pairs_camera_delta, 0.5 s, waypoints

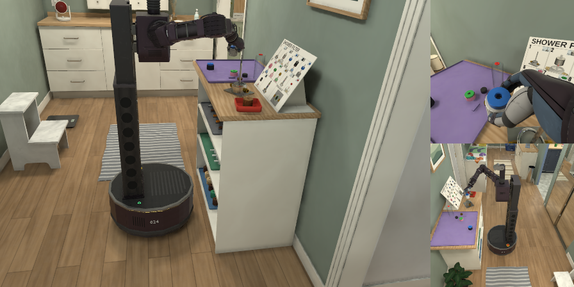R 98 -503 1812, -27 38 89, 93 -13 34, 41, tips 13 12 104, 20 66 105, 5 66 105, -9 36 47, -18 35 42. Base. Camera 1463, 5 -88 -46

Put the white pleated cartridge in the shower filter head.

position x=+40 y=+7 z=-82 rotation rx=-0.6 ry=+4.4 rz=+2.1 grip=-14 thumb thumb_x=+1 thumb_y=+22 thumb_z=-5 index index_x=-1 index_y=-12 index_z=-2 middle middle_x=+0 middle_y=-12 middle_z=-3 ring ring_x=+1 ring_y=-1 ring_z=+1 little little_x=+0 little_y=+0 little_z=+0 | base forward=+0 left=+0 turn_left=+0.0
